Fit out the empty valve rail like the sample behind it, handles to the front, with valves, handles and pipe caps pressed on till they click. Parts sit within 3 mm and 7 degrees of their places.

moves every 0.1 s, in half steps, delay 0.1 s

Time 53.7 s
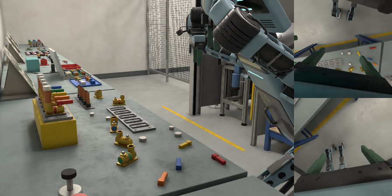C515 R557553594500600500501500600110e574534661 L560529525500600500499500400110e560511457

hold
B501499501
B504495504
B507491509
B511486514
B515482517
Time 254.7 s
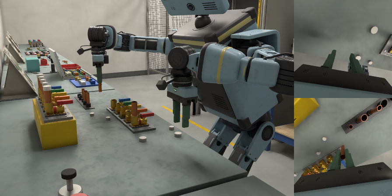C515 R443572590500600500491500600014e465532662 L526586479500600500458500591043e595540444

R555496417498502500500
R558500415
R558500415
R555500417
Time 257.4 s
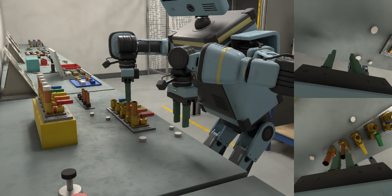C515 R479580537500600499492501600014e468533614 L526586479500600500458500591043e595541444

R500510500
R500510500
R500508500
R500508500
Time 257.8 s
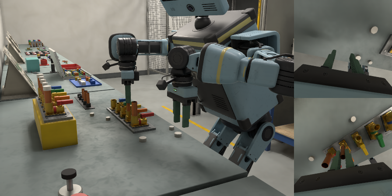C515 R479583537500600499492501600014e468535614 L526586479499600500458500591043e595541444

R500506500
hold
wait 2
R500502500
hold
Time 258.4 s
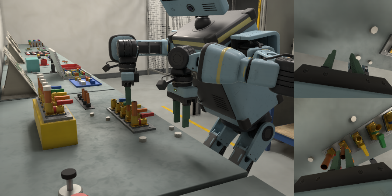C515 R479584537500600499492501600014e468535614 L526586479499600500458500591043e595541444

R500504500
R500504500
R500506500
hold
hold
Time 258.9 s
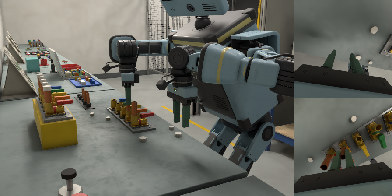C515 R479584537500600499492501600014e468535614 L526586479499600500458500591043e595541444

hold
hold
R500500500500500500515
hold
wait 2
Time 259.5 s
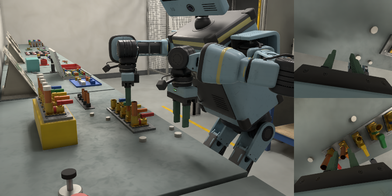C515 R479585537500600499492501600029e468535614 L526586479500600500458500591043e595541444

R500498500
R500494500
R498480501
R498464501
R490458514
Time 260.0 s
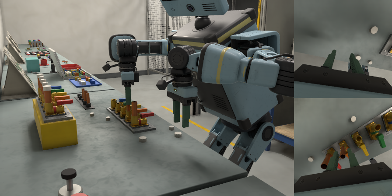C515 R479583537500600499492501600029e468535614 L526586479500600500458500591043e595541444

R474464539
R455476559
R443488573502500499500
R441498580
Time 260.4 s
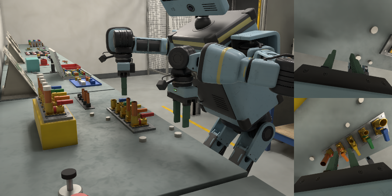C515 R475575543500600499492501600029e466531621 L526586479499600500458500591043e595541444

R441500582
R439500582
R439500582
R439502582
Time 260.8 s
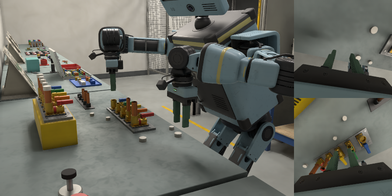C515 R461575562500600500492500600029e463532639 L526586479499600500458500591043e595541444

R439502580
R439500580e508498570
R441500582
R441500582500500500504
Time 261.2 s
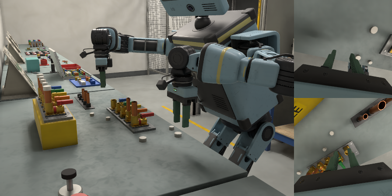C515 R447575580501600500492500600029e463533654 L526586479499600500458500591043e595541444

R439500580
R439498580502500500497
R441500582
R440500584
